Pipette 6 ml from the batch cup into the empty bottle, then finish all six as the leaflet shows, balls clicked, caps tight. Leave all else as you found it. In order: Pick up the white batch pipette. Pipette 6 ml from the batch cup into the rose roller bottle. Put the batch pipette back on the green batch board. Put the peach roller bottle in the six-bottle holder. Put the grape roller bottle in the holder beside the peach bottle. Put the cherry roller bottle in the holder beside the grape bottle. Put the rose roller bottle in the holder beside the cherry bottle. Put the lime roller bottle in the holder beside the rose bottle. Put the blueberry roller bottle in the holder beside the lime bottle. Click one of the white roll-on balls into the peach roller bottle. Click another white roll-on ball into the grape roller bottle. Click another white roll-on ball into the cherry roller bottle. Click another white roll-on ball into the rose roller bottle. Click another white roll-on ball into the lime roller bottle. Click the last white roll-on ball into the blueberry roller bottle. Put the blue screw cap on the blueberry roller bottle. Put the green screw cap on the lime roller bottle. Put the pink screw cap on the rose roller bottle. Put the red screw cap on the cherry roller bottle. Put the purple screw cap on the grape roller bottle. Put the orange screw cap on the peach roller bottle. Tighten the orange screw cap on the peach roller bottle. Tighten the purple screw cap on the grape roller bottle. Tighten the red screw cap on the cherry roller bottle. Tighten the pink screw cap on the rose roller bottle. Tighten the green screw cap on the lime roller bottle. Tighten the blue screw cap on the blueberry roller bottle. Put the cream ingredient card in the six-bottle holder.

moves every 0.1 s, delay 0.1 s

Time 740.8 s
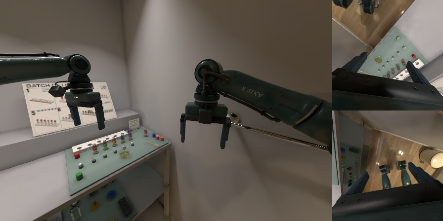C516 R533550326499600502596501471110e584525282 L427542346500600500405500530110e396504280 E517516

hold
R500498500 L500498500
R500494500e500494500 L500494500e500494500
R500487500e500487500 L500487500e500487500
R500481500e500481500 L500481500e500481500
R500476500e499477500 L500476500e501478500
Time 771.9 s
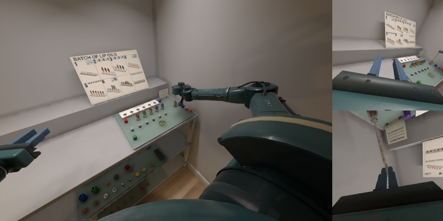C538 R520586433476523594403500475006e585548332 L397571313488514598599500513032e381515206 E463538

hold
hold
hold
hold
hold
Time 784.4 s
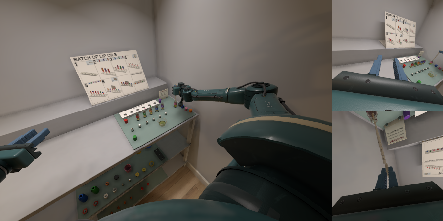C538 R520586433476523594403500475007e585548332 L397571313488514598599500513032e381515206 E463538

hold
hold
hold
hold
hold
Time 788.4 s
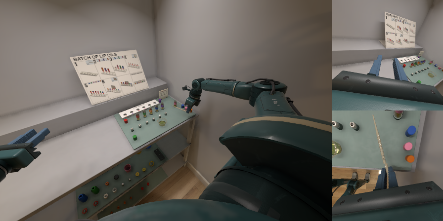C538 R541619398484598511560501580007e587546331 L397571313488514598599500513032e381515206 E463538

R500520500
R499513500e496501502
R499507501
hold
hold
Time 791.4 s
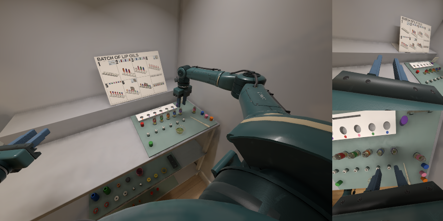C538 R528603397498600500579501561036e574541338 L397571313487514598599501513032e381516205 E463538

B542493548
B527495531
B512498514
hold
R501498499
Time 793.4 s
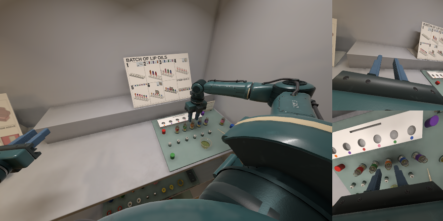C538 R544613372499600501594501534036e598542323 L397571313488514598599500513032e381516205 E463538

hold
hold
hold
hold
R501511501
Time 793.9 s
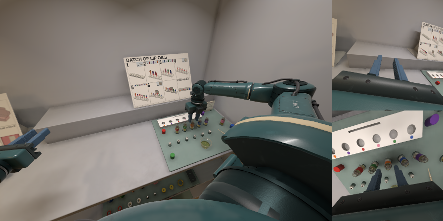C538 R544614372499600501594501534036e598542323 L397571313488514598599500513032e381516205 E463538

R502520502
R502523501
R500518500
R499510499
R500503500
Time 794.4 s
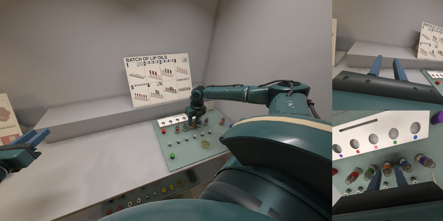C538 R545622373499600501594501534036e597543324 L397571313488514598599500513032e381516205 E463538

hold
R501500500500500500477
R500500500
hold
hold
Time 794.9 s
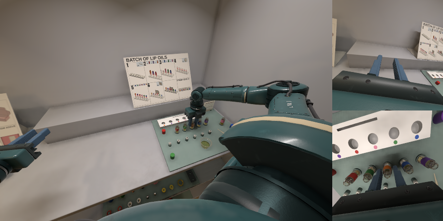C538 R545623373499600501594501534026e596543324 L397571313488514598599500513032e381516205 E463538

hold
hold
R500498500
R499489500500499500500
R498477500500498500500
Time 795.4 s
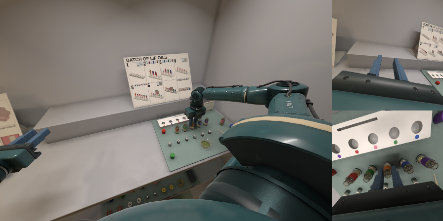C538 R545622373499600501594501534021e596543324 L397571313488514598599500513032e381516205 E463538

R492466501500496500500
R484461503500495500500
R470467503499495500500
R457477504499496500500e475496521
R450491505500496500500e466497525
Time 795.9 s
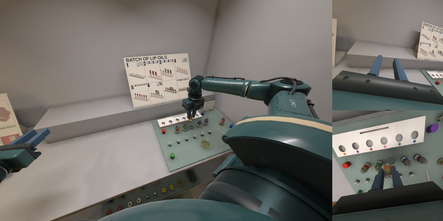C538 R538607374498600501592501540021e595542325 L397571313487514598599500513032e381516205 E463538

R448502506500495500500
R449509507500495500500
R451511508500496500500
R454515507501496500500
R459518506501495501500
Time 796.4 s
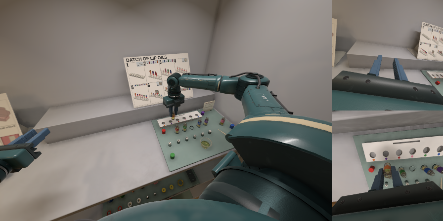C538 R511607377499600500588501547021e574542338 L397571313487514598599500513032e381516205 E463538

R472520503501496501500
R486520501500497500500
R496514500
R499507500
hold
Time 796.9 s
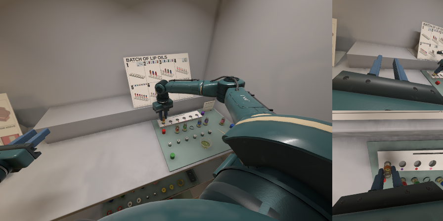C538 R499616378499600500585501553021e562547341 L397571313488514598599500513032e381516205 E463538

hold
hold
hold
hold
hold
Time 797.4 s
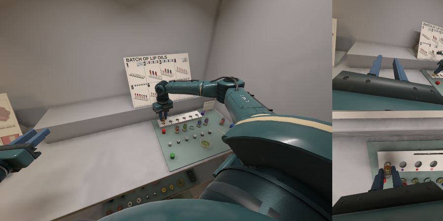C538 R499617378499600500585501553021e562547341 L397571313488514598599500513032e381516205 E463538

hold
hold
hold
hold
R500502501
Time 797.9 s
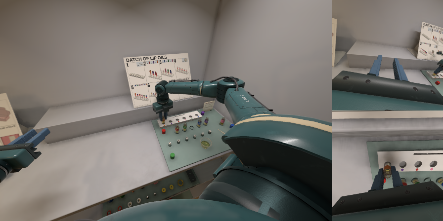C538 R499617378499600500585501553021e562547341 L397571313488514598599500513032e381516205 E463538

R500504501
R500507500
R500510499e499500500
R500512499
R499508500
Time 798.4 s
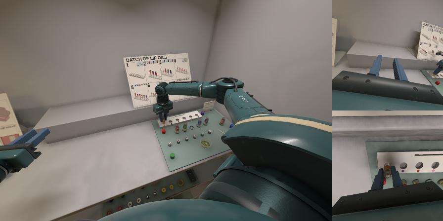C538 R499619378499600500585501553021e561548341 L397571313488514598599500513032e381516205 E463538

R500504499
hold
hold
R500501500500500500514
R500501500500500500508
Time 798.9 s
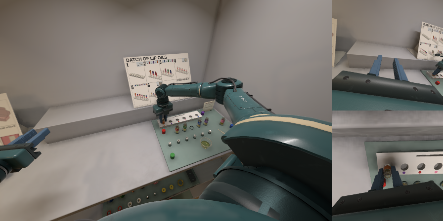C538 R499621378499600501585501552021e561548341 L397571313488514598599500513032e381516205 E463538

R500501500
hold
R500498500500500500507
R501486500500501500500
R503473500500502501500
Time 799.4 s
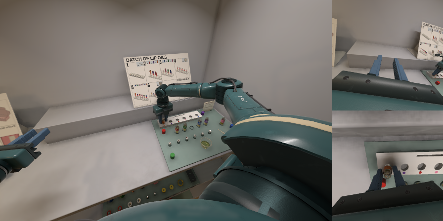C538 R499621378499600501585501552030e561548341 L397571313488514598599500513032e381516205 E463538

R515466501500503500500
R528466502499503500500
R543478503499504500500
R553493502500504500500
R556503502500504500500
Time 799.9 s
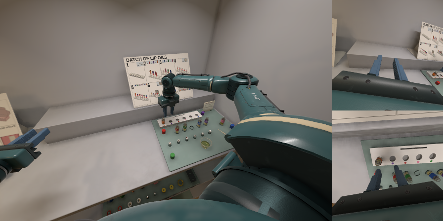C538 R510607379498600501588501548036e572543338 L397571313488514598599500512032e381516205 E463538

R556506503500504500500
R556506503499504500500
R557505502500504500500
R558503503500504500500
R558503503500504499500
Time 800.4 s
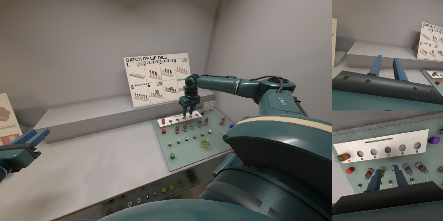C538 R539609380498600501591502541036e592542328 L397571313488514598599500512032e381516205 E463538

R556504503500504499500
R551506501500504500500
R539508501500503500500
R526509500500502500500
R511508500
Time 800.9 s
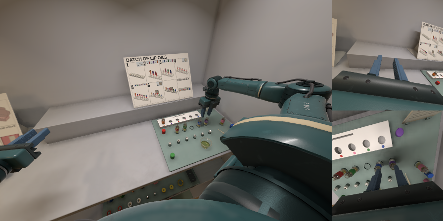C538 R566612381498600501594502535036e603541318 L397571313488514598599500512032e381516205 E463538

R504505499500501500500
R499502499
hold
hold
hold
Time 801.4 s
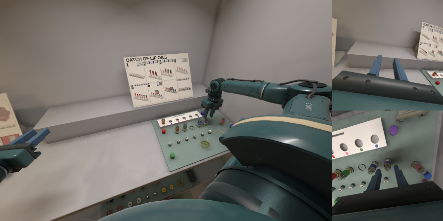C538 R569614381498600501594502534036e604541317 L397571313488514598599500513032e381516205 E463538

hold
R500511501
R499522501
R499524501
R500518501
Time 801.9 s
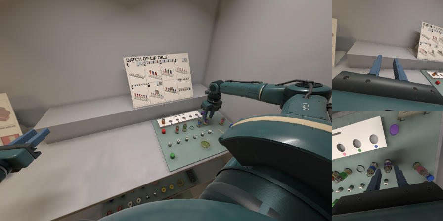C538 R569618381498600501594502534036e603541318 L397571313488514598599500513032e381516205 E463538

R500510500
hold
hold
R500500500500500500477
hold
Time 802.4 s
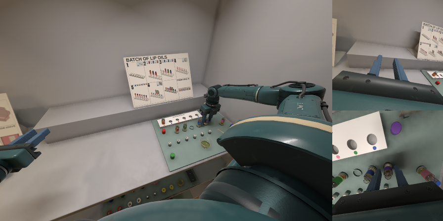C538 R569623381498600501594502534036e602542319 L397571313488514598599500513032e381516205 E463538

hold
hold
R500498501
R500488501500499500500
R499476501500498500500
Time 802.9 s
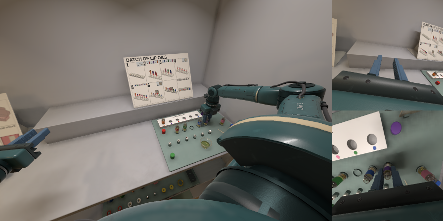C538 R569623382498600501594502534021e602542319 L397571313488514598599500513032e381516205 E463538

R494463502500497500500
R486456502500496500500
R473459502500496499500
R461470501500496499500
R451488502499496500500e480499521
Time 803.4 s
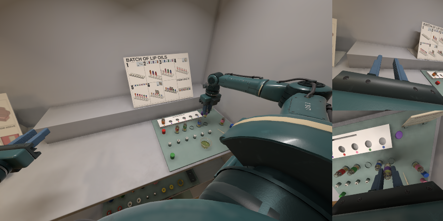C538 R563605382498600501592501539021e602541319 L397571313488514598599500513032e381516205 E463538

R448504502499496500500e475499524
R447514501500496500500e472502523
R447518499501496500500e472504521
R449517499500496501500
R449515500500496501500
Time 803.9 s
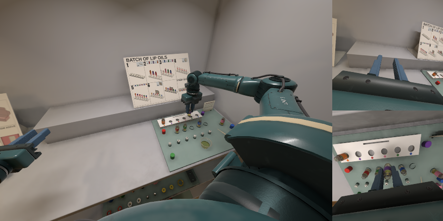C538 R537607383499600501589501546021e589541330 L397571313488514598599500513032e381516205 E463538

R451515500500496500500
R455514500500496500500
R466513500500497501500
R479512500501498501500
R490509500
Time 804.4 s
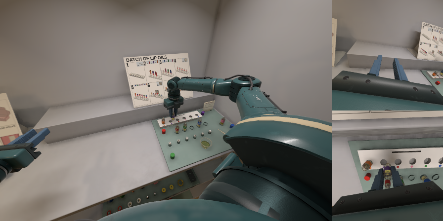C538 R513614383498600500586502552021e572545338 L397571313487514598599500513032e381515205 E463538

R497505500500499500500
hold
hold
R500500500
hold
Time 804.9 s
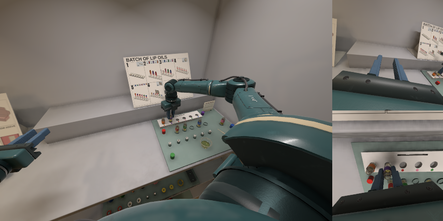C538 R510617383498600500585502553021e569546339 L397571313488514598599500513032e381516205 E463538

hold
R500501500
R501502500
R501505500
R501507501
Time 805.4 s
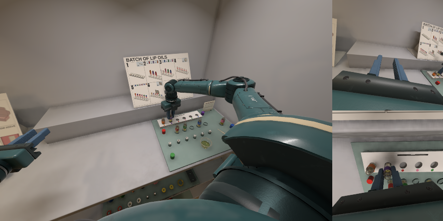C538 R510617383498600500585502553021e569546339 L397571313488514598599500513032e381516205 E463538

R500510500
R500511499
R500508499
hold
hold
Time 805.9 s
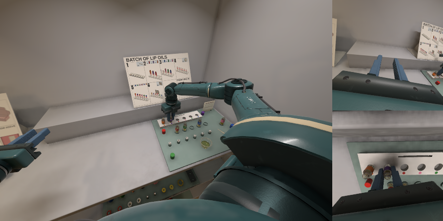C538 R510622383498600500585502553021e569548339 L397571313488514598599500513032e381516205 E463538

hold
R500500500500500500514
R500500500500500500508
hold
hold
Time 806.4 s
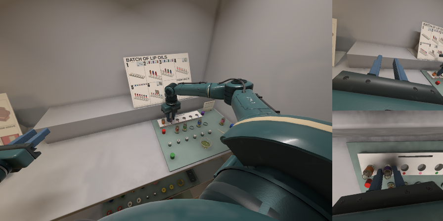C538 R510622383498600500585502553029e569548339 L397571313488514598599500513032e381516205 E463538

R500493500500501500507
R499480500500504500500
R503470494500506500500
R510468481500508500500e522485493
R517476467500508500500
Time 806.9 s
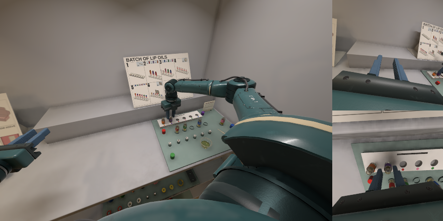C538 R511615382498600501587502549029e571546339 L397571313488514598599500513032e381516205 E463538

R522489458500509500500
R520503462499508499500
R512512474499507499500
R504515487499504500500
R501511496
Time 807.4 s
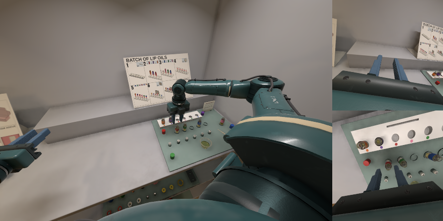C538 R519611365498600501593501536036e585543332 L397571313488514598599500513032e381516205 E463538

R501505500500501500500
hold
hold
hold
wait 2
R500511500
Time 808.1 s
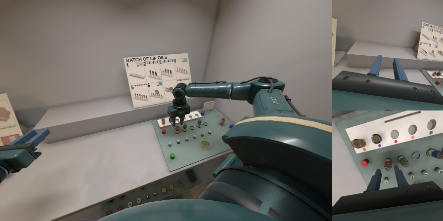C538 R520614364498600501594501534036e586544332 L397571313488514598599500513032e381516205 E463538

R500522501
R501524500
R501519500
R501511499
hold
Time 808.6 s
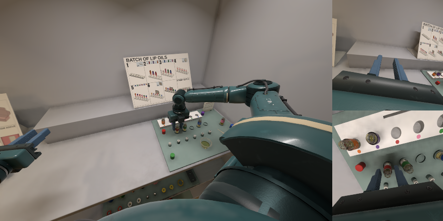C538 R520623364499600501594501534036e585546332 L397571313488514598599500513032e381516205 E463538

R500500500
R500500500500500500477
hold
hold
hold
hold
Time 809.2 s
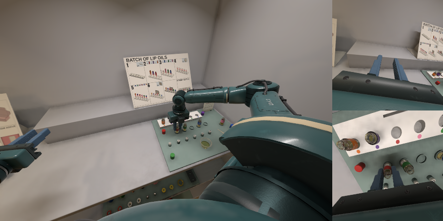C538 R520623364498600501594501534022e584546332 L397571313488514598599500513032e381516205 E463538

hold
R500498500
R500488502500498500490
R501479507500495500500
R502478523500493500500
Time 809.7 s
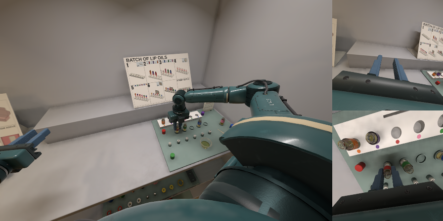C538 R520621364498600501594501535021e585546332 L397571313488514598599500513032e381516205 E463538

R502483540500492500500e487494508
R502488548500491500500
R502493546500492500500
R503502531500493500500
R502510518501494500500
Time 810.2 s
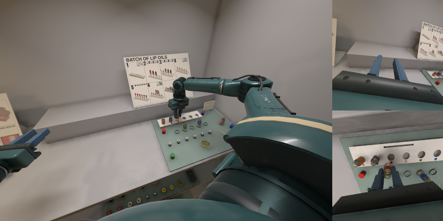C538 R521613383498600500588502548021e578544336 L397571313488514598599500513032e381516205 E463538

R501511507
R501508502
R501504500500500500500
R500501500
hold
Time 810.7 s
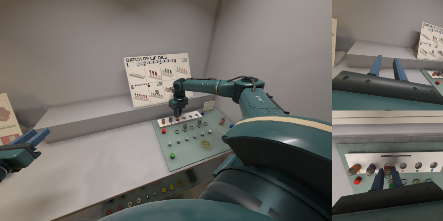C538 R522617388498600501585501552021e575545337 L397571313488514598599500513032e381516205 E463538

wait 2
R501501499
R502502497
R502505497
R501507498
R500510500
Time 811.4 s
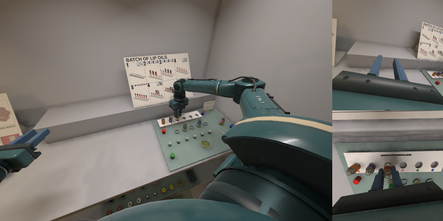C538 R522618387498600501585501552021e576546337 L397571313488514598599500513032e381516205 E463538

R500512500
R500508500
hold
hold
R500501500500500500514
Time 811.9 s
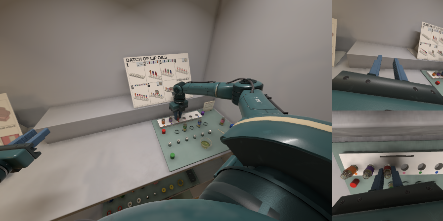C538 R522622387498600501585501552021e575547337 L397571313488514598599500513032e381516205 E463538

R500501500500500500508
hold
hold
R500498500500500500507
R500487499500501500500
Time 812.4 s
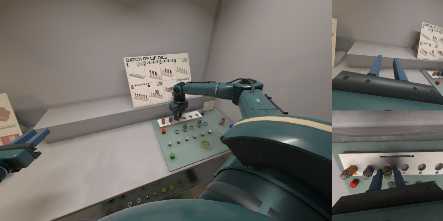C538 R522622387498600501585501552029e575547337 L397571313488514598599500513032e381516205 E463538

R503474498500502500500
R512463498500502500500
R524462497500503500500
R540471497500504500500
R552483497500503500500
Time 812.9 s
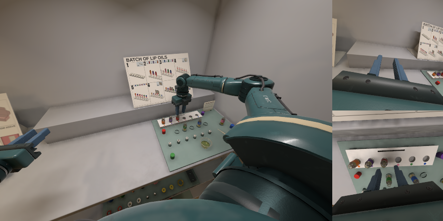C538 R527608386498600501587501550036e581543334 L397571313488514598599500512032e381516205 E463538

R558490497499503500500
R557492496499503500500
R556493495500504499500
R556493495500504499500
R556493497500503500500
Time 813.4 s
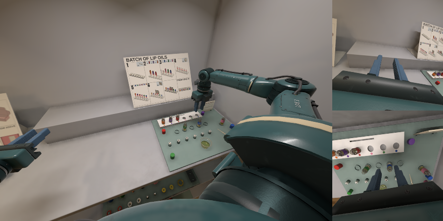C538 R556602384498600501590501544036e599541322 L397571313488514598599500512032e381516205 E463538

R558493498500503500500
R558497497500503500500
R557504497500504500500
R546519497500504500500
R533532498500503499500
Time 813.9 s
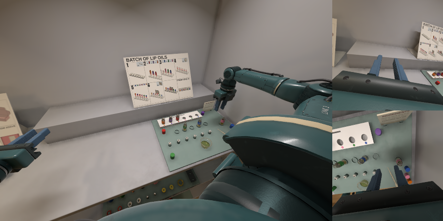C538 R586600382498600501592502538036e609539310 L397571313488514598599500513032e381516205 E463538

R519533499500503499500
R508525500
R502515500500501500500
R500507501
hold
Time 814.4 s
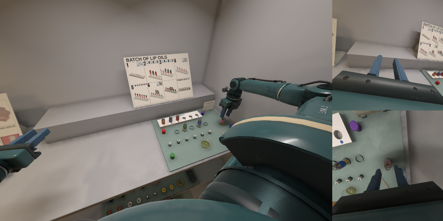C538 R596613382498600501594501534036e609539310 L397571313488514598599500513032e381516205 E463538

hold
hold
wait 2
R499511500
R499521499
R499522499
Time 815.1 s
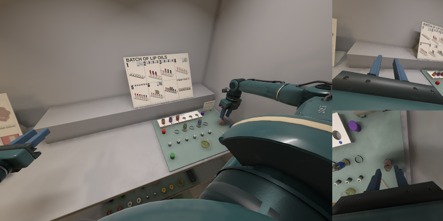C538 R595616382498600501594501534036e609539311 L397571313488514598599500513032e381516205 E463538

R500517500
R501509500
hold
hold
R500500500500500500477
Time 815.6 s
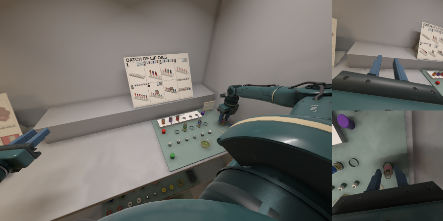C538 R595623381498600501594501534036e607540312 L397571313488514598599500513032e381516205 E463538

hold
hold
hold
hold
hold
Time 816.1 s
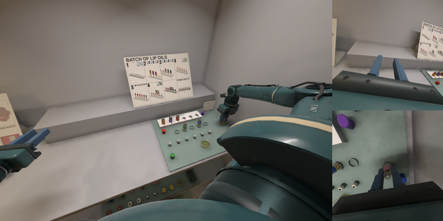C538 R596623381498600501594501534022e607540312 L397571313488514598599500513032e381516205 E463538

R499498500
R497488501500499500500
R491477502500498500500
R474478505500497500500
R457486508500496500500
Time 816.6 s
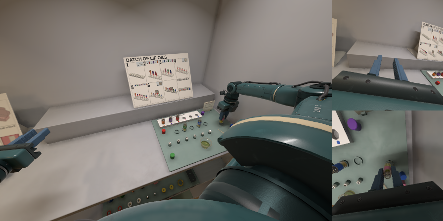C538 R593617382498600501593501536021e608540312 L397571313488514598599500513032e381516205 E463538

R448495509500495500500
R446499508500495500500
R445501507500495500500
R444500508500495500500
R443499509500496501500
